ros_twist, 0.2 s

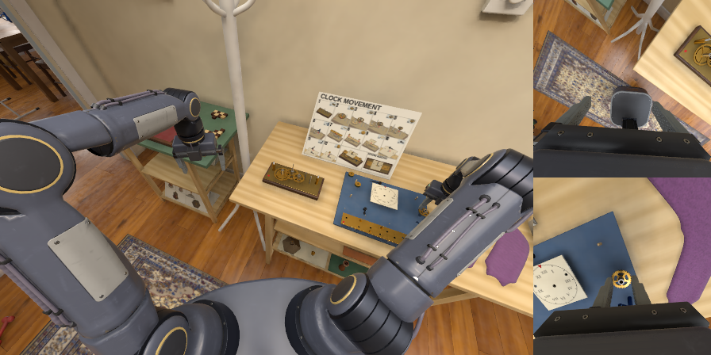R 361 -663 61, 0 0 -100, -71 -70 0, 32. L 496 142 250, 0 0 -100, 0 -100 0, 110. Base. Camera 49 -11 736, 62 -7 -78, -11 -99 0

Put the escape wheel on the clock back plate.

right_twist: {linear: {x: -0.001, y: 0.001, z: -0.021}, angular: {x: 0.00, y: 0.00, z: 0.00}}
right_gripper: {position: 0.032}
left_twist: {linear: {x: 0.000, y: 0.000, z: 0.000}, angular: {x: 0.00, y: 0.00, z: 0.00}}
left_gripper: {position: 0.110}
cmd_vel: {linear: {x: 0.000, y: 0.000}, angular: {z: 0.00}}
